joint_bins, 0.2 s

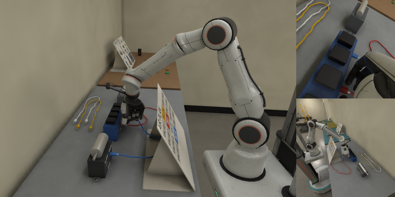R joints 31 21 108 -38 48 78, 536 -320 892, 17 27 -95, -18 -94 -30, 15, tips 24 40 154, 25 92 156, 9 61 101, -14 60 86, -31 56 78. Torso joints 501. Base. Camera 479 699 1509, -5 -91 -41, -100 4 3

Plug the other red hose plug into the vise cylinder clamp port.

128 125 127 129 132 123 27 128 128 128 128 128 128 128 128 129 128 127 131 128 128 128 128 128 128 128
